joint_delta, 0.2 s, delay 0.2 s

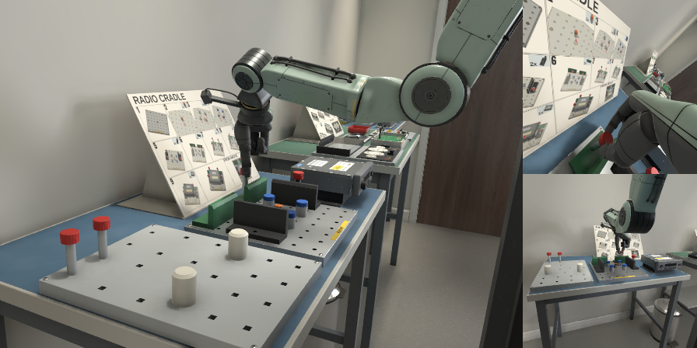R joints 54 17 84 -34 -84 64, 320 -521 921, -1 -1 -100, -50 -87 1, 9, tips 16 36 149, 22 74 150, 8 54 84, -13 51 74. Torso joints 789. Base. Camera 737 384 1157, -44 -87 -24, -90 44 5

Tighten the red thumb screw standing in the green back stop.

R500501500501499500506t499496500i502506500m500500499r500500499
